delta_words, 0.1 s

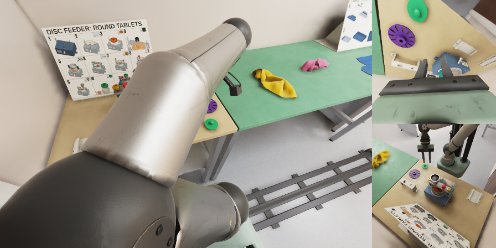R 27 335 391, -32 91 25, -63 -1 -78, 33. Base. Camera 485, 0 79 62, 100 0 0

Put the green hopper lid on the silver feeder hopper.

R right 44 down 28 near 15 tipnear 1 cw 3 tipright 2 B500500500
